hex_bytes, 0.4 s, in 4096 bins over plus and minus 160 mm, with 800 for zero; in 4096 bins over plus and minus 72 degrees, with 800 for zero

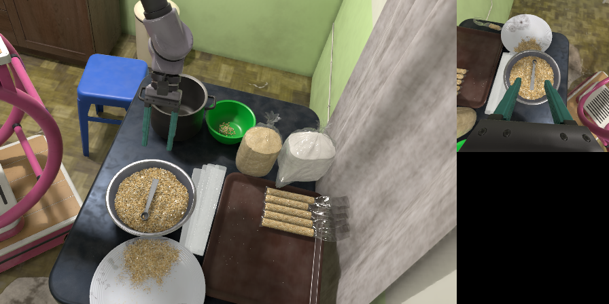R -66 809 623, -7 82 -57, -99 0 12, 50. Camera 1740, 11 79 60, 99 -13 0

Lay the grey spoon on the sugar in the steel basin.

8078007E3800800800619
